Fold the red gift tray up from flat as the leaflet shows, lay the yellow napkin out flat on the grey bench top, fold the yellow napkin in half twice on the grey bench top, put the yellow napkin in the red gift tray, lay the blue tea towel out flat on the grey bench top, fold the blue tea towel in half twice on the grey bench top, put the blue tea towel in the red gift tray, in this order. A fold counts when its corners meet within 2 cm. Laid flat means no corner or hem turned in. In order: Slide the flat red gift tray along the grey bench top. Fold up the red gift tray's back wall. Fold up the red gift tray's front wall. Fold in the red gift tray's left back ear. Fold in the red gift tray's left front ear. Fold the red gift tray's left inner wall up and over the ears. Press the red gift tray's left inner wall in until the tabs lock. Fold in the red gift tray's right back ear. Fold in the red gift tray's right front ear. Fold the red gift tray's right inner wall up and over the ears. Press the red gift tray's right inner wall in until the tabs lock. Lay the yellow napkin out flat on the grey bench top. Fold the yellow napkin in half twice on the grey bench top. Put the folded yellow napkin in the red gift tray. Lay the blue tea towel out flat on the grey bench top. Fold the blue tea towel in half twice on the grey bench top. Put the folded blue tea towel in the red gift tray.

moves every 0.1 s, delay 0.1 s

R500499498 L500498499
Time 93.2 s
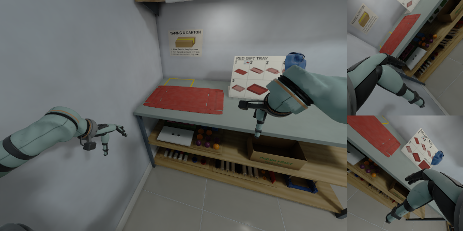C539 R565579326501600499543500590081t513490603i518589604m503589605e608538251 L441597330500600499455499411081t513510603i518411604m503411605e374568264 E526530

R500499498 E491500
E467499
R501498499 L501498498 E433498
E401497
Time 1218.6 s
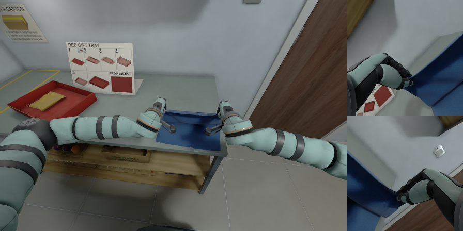C547 R549606344509585552511447584000t513530606i518540605m503539606e610575267 L491607354508585553487553416000t513470605i518458605m504458606e410572296 E508536

R497510487502500500500 L498510489502500500500
R498511487502500499500 L498510488502500500500
R498510488502500499500 L498509488502500500500e499508497
R498510488502500500500 L498510489503499500500
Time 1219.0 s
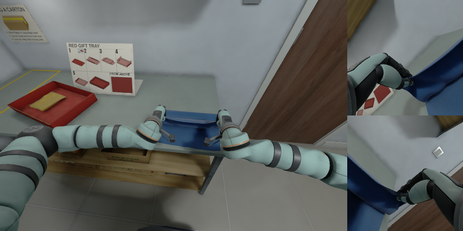C547 R548612339509583555510445583000t513530606i518540605m503539606e610580264 L490612349508583555487556418000t513470605i518458605m504458606e409576294 E508536

R498511489502500500500 L498510490
R498511489503500500500e499508496 L498509489502500499500
R498511488 L498509489502500499500
R498510487502500500500 L498510489502500500500
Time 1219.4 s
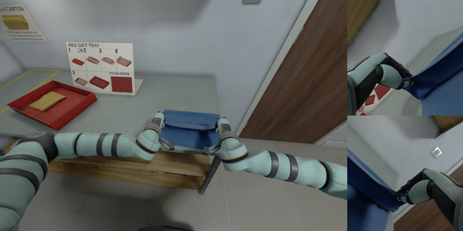C547 R547616335509581557510442581000t513530606i518540605m503539606e610583262 L489616345508581558488558419000t513470605i518458605m504458606e408580292 E508536

R498510488503500499500 L498510488503500500500
R498511489 L498511487e499507495
R498512489503500500500 L498510488503500499500
R498512488504500500500 L498510489504500500500
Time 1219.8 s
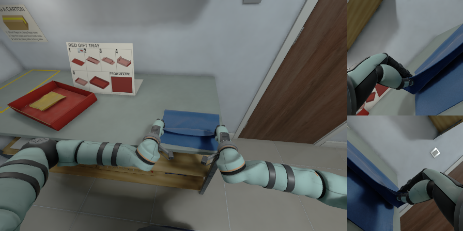C547 R546621331510579560510439579000t513530606i518540605m503539606e610588260 L488621341508579561488561422000t513470605i518458605m504458606e408584290 E508536

R498512488504500499500 L498511490504500500500
R498511489504500499500 L498511490504500499500
R498509490503500500500e498507497 L499508491503500499500
R499506493502500500500 L499505493502500500500
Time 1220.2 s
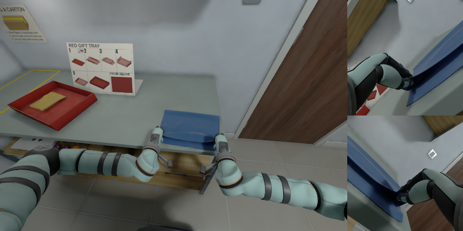C547 R546627326510576565509435575000t513530606i518540605m503539606e609593256 L487626337509575565489566425000t513470605i518458605m504458606e407589286 E508536

R500502496
L500500499
R500499499
hold
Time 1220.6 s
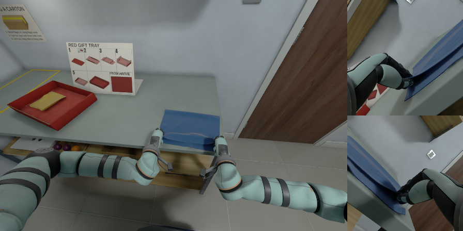C547 R545628325510575565509434574000t513530606i518540605m503539606e609594255 L487627336509575566489566426000t513470605i518458605m504458606e408591285 E508536

hold
R500499499501500500500
hold
hold
hold
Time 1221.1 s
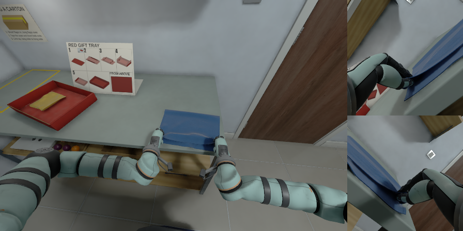C547 R545628325510574566509433574000t513530606i518540605m503539606e609594255 L487627336509575566489566426000t513470605i518458605m504458606e408591285 E508536

hold
R500498500
R500498501 L499499500
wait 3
R500499498 L500498498501500500500
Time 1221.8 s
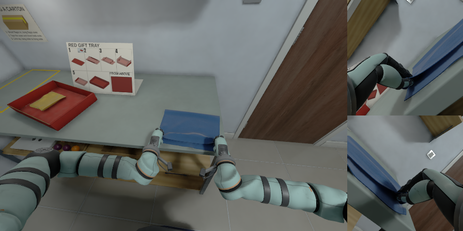C547 R545628325510574566509433574000t513530606i518540605m503539606e609594255 L487627336509575566489566426000t513470605i518458605m504458606e407590285 E508536

R500499497501500500500
R499498496502500500500 L500498497502500500500
R499498495502500500500 L499498497
R499498495502500499500 L499498496502500499500
